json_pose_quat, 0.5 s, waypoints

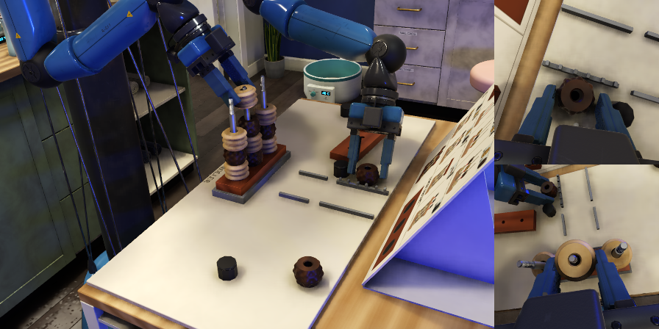R 472 -17 185, 57 22 -79, 27 -96 -7, 44. L 664 120 29, 21 -50 -84, -92 -38 0, 50. Base. Camera 1149 -620 559, -64 58 -50, 70 71 -7
{"right": {"position": [0.472, -0.017, 0.185], "rotation": [0.077, -0.940, -0.117, -0.311], "gripper": 0.044}, "left": {"position": [0.664, 0.120, 0.029], "rotation": [0.157, 0.797, -0.533, 0.235], "gripper": 0.050}, "base": [0.000, 0.000, 0.000]}

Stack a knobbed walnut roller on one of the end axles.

{"right": {"position": [0.475, -0.009, 0.169], "rotation": [0.039, -0.950, -0.128, -0.283], "gripper": 0.034}, "left": {"gripper": 0.010}}
